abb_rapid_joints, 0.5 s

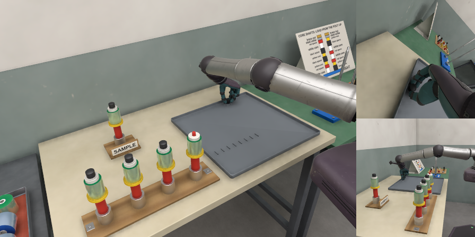R joints -36 83 -50 31 13 78 95, 722 173 21, 0 0 -100, 27 -96 0, 16, tips 15 30 125, 24 61 126, 7 59 125, -10 40 66, -21 39 60. Torso joints 630. Base. Camera -308 597 628, 83 -14 -53, -21 -97 -7
MoveAbsJ [-35.9,83.1,-50.0,30.6,13.2,77.8,95.2], vmax, fine, tool0;
g_MoveTo 15.5;
Set_thumb [14.7,29.5,124.8];
Set_index [23.8,61.3,126.0];
Set_middle [6.6,58.8,125.5];
Set_ring [-9.8,40.0,65.7];
Set_little [-21.5,39.3,59.7];
Set_torso [630.2];
Set_base [0.0,0.0,0.0];

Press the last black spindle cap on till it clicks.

MoveAbsJ [-42.2,75.7,-50.0,43.4,11.7,70.7,88.6], vmax, fine, tool0;
g_MoveTo 0.5;
Set_thumb [15.9,45.5,120.0];
Set_index [22.6,51.6,123.3];
Set_middle [5.6,54.5,123.0];
Set_ring [-9.7,40.0,60.5];
Set_little [-19.9,39.3,54.5];
